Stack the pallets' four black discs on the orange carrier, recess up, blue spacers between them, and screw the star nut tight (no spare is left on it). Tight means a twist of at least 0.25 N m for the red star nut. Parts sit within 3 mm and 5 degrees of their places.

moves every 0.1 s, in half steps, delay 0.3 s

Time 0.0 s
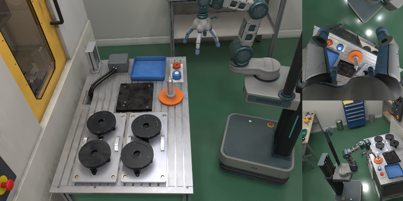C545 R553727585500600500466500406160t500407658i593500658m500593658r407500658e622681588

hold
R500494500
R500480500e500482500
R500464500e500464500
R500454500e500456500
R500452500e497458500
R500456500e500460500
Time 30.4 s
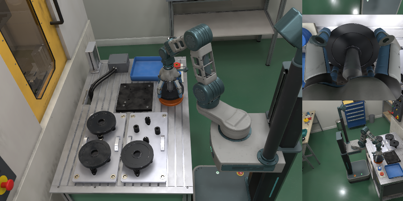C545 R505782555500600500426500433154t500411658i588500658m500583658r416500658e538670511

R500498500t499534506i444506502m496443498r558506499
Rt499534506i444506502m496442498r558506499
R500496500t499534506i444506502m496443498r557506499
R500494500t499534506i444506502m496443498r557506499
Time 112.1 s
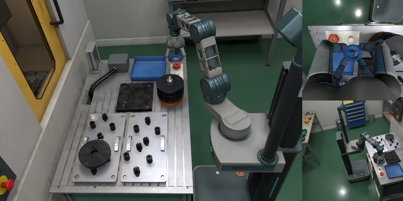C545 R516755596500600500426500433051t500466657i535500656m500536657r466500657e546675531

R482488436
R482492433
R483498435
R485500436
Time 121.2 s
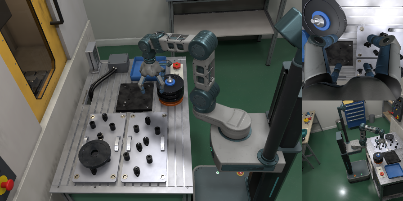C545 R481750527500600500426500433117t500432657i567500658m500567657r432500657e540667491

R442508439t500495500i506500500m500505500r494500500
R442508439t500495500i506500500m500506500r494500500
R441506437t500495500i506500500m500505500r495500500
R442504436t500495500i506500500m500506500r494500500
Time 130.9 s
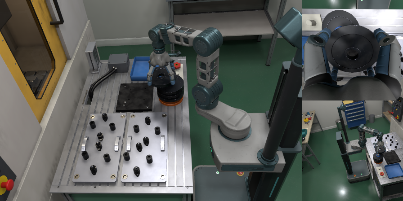C545 R496746545500600499426500433154t500413658i586500658m500586658r413500658e547667497

R517518520i442505500m498443500r557505501
R510518510i442505500m498443500r557505501
R506512503i442505500m498443500r557505501
R504506499i442505500m498443500r557505501
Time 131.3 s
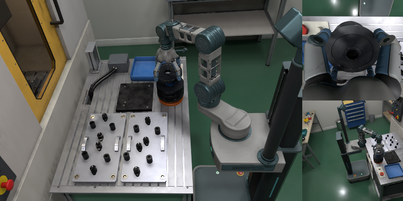C545 R504748554500600499426500433154t500413658i586500658m500586658r413500658e549667500

R501500499i442505500m498443500r557505501
Ri442505500m498443500r557505501
Ri443505500m498443500r557505501
Ri443505500m498443500r557505501
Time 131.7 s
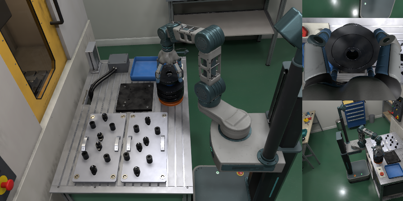C545 R505752555500600500426500433154t500413658i586500658m500586658r413500658e549667501

Ri443505500m498443500r557505501
Ri443505500m498443500r557505501
R501496499i443505500m498443500r557506501
R501500499i443506500m498443500r557506501
R503504500i443506500m497443500r557506501
R503506500i443506500m497443500r557506501
R503506500i443506500m497443500r557506501
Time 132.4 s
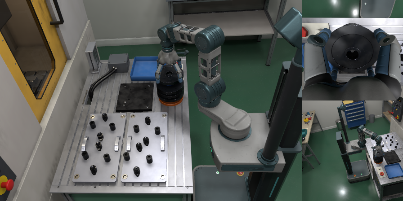C545 R505753555500600500426500433154t500413658i586500658m500586658r413500658e549667501

R500506500i443506500m497443500r557506501
R500504500i443506500m497443500r557506501
R500504500i443506500m497443500r557506501
R501504499i443506500m497443500r557506501
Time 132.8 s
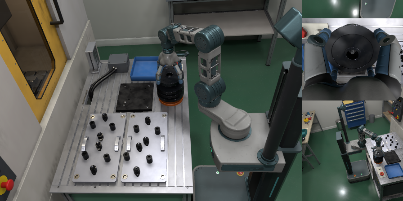C545 R506756555500600500426500433154t500413658i586500658m500586658r413500658e549667502

R501506499i443506500m497443500r557506501
R501506499i443506500m497443500r557506501
R500506500i443506500m497443500r557506501
R500506500i443506500m497443500r557506501
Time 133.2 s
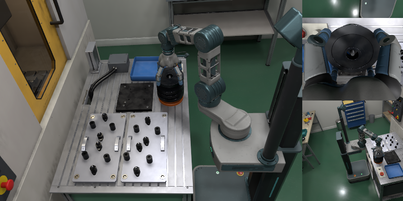C545 R506758555500600500426500433154t500413658i586500658m500586658r413500658e548667503

R500506497i443506500m497443500r557506501
R500502497i443506500m497444501r557506501
R500500500i443506500m497443500r557506501
R500498500i443506500m497443500r557507501
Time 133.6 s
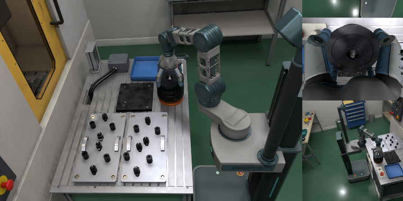C545 R505761555500600500426500433154t500413658i586500658m500586658r413500658e548667504

Rt499537504i443506500m497443500r557507501
R501496499i443507500m497443500r557507501
Ri443507500m497443500r557507501
R500496500i443507500m497443500r557507501
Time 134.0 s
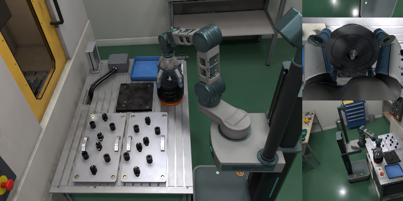C545 R505762555500600500426500433154t500413658i586500658m500586658r413500658e547667504

R500496500i443507500m497443500r557507501
Ri443507500m497443500r557507501
R501496499i443507500m497443500r557507501
R501498499i443507500m497443500r557507501
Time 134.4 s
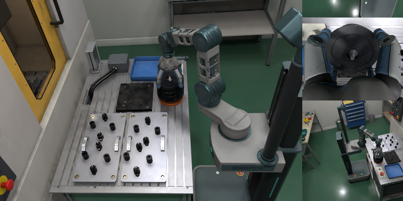C545 R505762555500600500426500433154t500413658i586500658m500586658r413500658e547667504

Ri443507500m497443500r557507501
R500496500i443507500m497443500r557507501
R500496500t499537504i443507500m497443500r557507501
R500498500t499537504i443507500m497443500r557507500
Rt499537504i443507500m497443500r557507500
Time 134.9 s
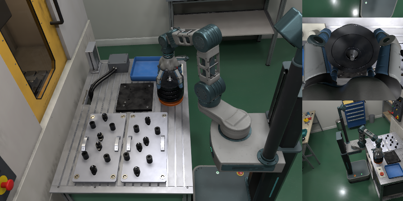C545 R505763555500600500426500433154t500413658i586500658m500586658r413500658e547667504

R501500499t499537504i443507500m497443500r557507500
Rt499537504i443507500m497444500r555507501
R500494500t499537504i443507500m497444500r554508501
Rt499537504i443507500m497443500r555508501
Rt499537504i443508500m497443500r556508501
Rt499537504i443508500m497443500r556508501
Rt499537504i444508500m497443500r555508501
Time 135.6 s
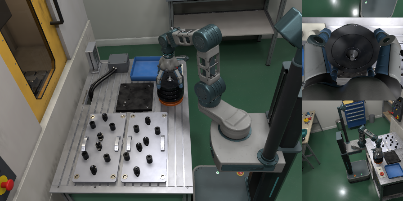C545 R505763555500600500426500433154t500413658i586500658m500586658r413500658e547667504

Rt499537504i444508500m497443500r555508501
R501500499t499526504i460504504m498460504r539504504
Rt500507502i489502503m499489503r511502503
Rt500499500i501500500m500501500r499500500
Rt500497500i503500500m500503500r497500500
Rt500495500i505500500m500505500r495500500
Rt500494500i506500500m500507499r494500499
Ri504500499m500505498
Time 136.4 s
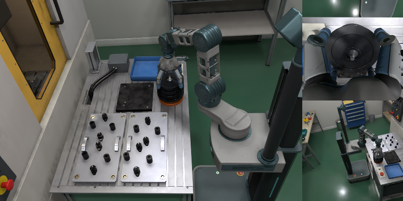C545 R505763555500600500426500433159t500411657i589500658m500588658r411500658e547667504

Rt500499500m500502499r498500499
hold
hold
hold
R500494500
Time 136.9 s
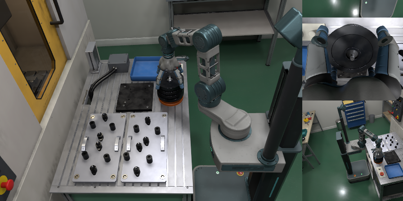C545 R506763555500600500426500433160t500405657i594500657m500595657r405500657e547667504

R500488500t500501500i499500500m500499500r501500500
R501478501
R501468504t500504501i496500501m500496501r504500501
R503460508t500508503i487500504m500490504r510500504
R504458516500502500500t500505500i494500500m500494500r506500500
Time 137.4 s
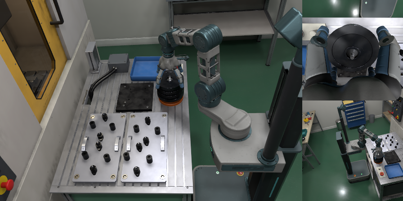C545 R506761555500600500426500433160t500406657i594500657m500594657r405500657e547667504

R507462533t500503499
R508470548t500501498i499500498m500499498r501500498
R508484559t500503499i498500499m500497499r503500499
R510496564t500506501i490500502m500491502r510500502
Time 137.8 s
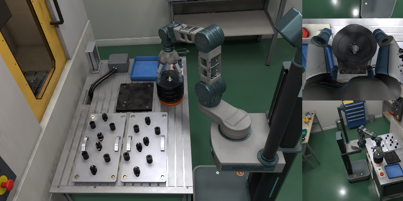C545 R506753557500600500425500433155t500413659i585500659m500587659r413500658e549667503

R512502564500502500500t500518503i473500504m500473504r528500504
R512502564t500505500i495500500m500496500r505500500
R512500564t500501499i502500498m500501498r499500498
R511500562t500500499i501500499m500501499r499500499
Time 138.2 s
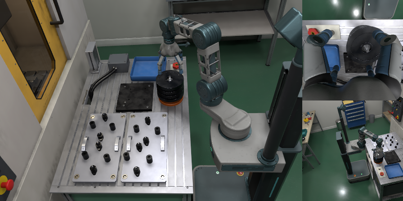C545 R508750570500600499425500434144t500418658i580500658m500581658r419500658e547668511

R514502562t500514501i479500500m500479500r522500500
R514502562503502500500t500503499i498500499m500498499r503500499
R514502565t500501499i502500498m500501498r499500498
R512502564t500504499i494500499m500495499r505500499
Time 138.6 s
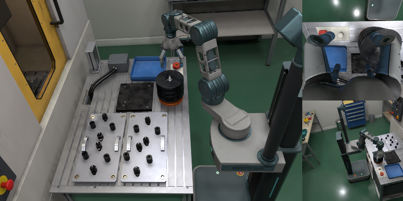C545 R511750584500600499425500434130t500425658i573500659m500573659r427500659e546671521

R514504565500502500500t500517500i474500498m500475498r525500498
R512508564t500504500i496500500m500496500r503500500
R510516564t500503500i501500500m500500499r499500500
R510522564t500500499i508500500m500507500r493500500
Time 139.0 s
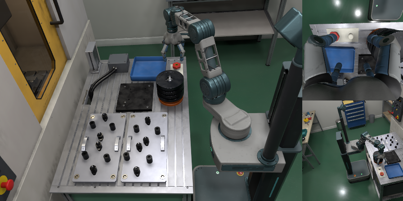C545 R514750598500600500424500435112t500433658i563500658m500564658r437500658e545676532

R510532558m500502500
R510542550501502501500t500505500i498500500m500497500r502500500
R507550538t500507500i488500499m500488499r512500499
R506556528t500505501i496500500m500496500r504500500
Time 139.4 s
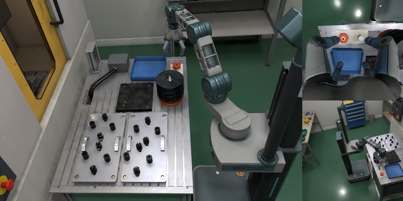C545 R516754612501600499424500435101t500440657i559500658m500559657r441500658e544684544

R506558523t500503500i497500500m500497500r503500500
R506558517503502500500t500511499i486500498m500486498r513500498
R504554513t500505500i497500500m500497500r503500500
R503550508t500509499i487500498m500487498r514500498
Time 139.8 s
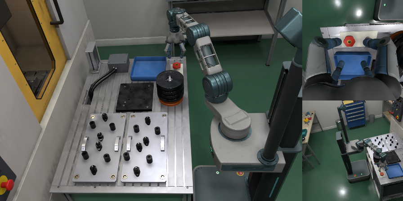C545 R518766619500600499423499436088t500446658i553500657m500553657r447500657e544692552

R503544503t500499501i503500501m500503501r497500501
R501536499
R500524497t500497500r494500501
R499514499
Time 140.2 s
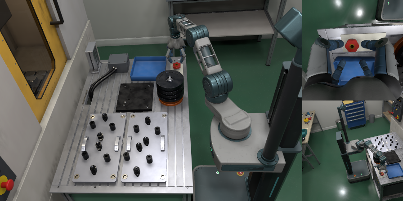C545 R519777622500600500423500437070t500455657i543500657m500543656r457500657e543696556

R500506500i501500500
hold
hold
R499504501i498500500m500498500r502500500
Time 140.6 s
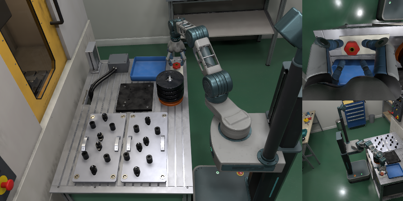C545 R519782622500600500423500437077t500452657i548500658m500548658r452500658e543698556

R500510503m500499500r501500500
R499516501t500505499i491500498m500492498r508500498
R500518500t500503500i498500500m500498500r502500500
R500520500t500506499i490500498m500490498r510500498
R500522503t500501501i501500501m500501501r499500501
